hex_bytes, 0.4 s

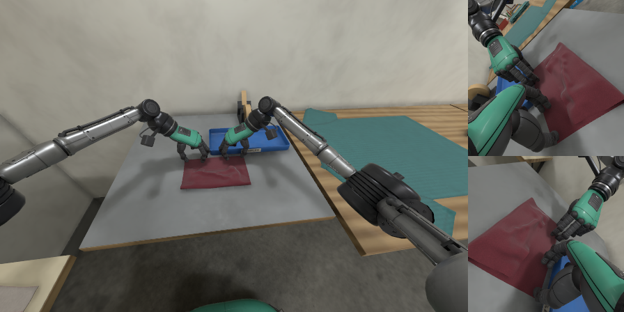R 13 416 437, -2 100 5, -99 -1 -12, 43, tips 15 17 124, 24 75 125, 7 75 125, -10 40 66, -21 39 60. L -137 416 415, 0 100 5, -99 1 -12, 43, tips 15 -18 125, 24 -75 126, 6 -76 125, -10 -40 66, -21 -39 59. Base. Camera 431, 2 69 72, 100 -3 0

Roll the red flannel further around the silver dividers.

81F8457FE800800800B027FA83D8018007CF8008007BD8018008008008008008008157BF7FB800800800BBC8027AD801801858800800853800800800800800800800800800800
